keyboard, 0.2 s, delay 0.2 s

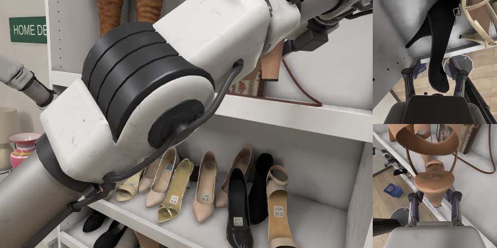R 163 -31 533, -24 44 86, 96 -2 28, 48. L -396 424 916, 9 98 18, 64 8 -76, 65. Camera 1630, 2 24 97, 100 -7 0

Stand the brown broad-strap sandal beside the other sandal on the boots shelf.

R> a1 f14 w29 i2 j1 x10 L> a1 s1
